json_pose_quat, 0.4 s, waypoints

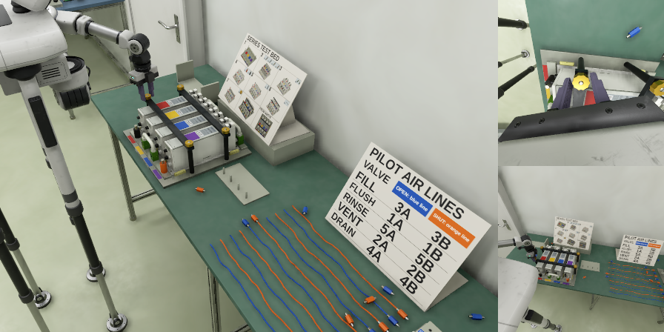R 533 92 153, 0 0 -100, 94 34 0, 35. Base. Camera 53 -1466 1082, 41 65 -64, 85 -53 1
{"arm": {"position": [0.533, 0.092, 0.153], "rotation": [0.001, 0.573, 0.820, 0.002], "gripper": 0.035}, "base": [0.000, 0.000, 0.000]}

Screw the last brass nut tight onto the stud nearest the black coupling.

{"arm": {"rotation": [0.001, 0.622, 0.783, 0.002], "gripper": 0.000}, "base": [0.000, -0.001, 0.000]}
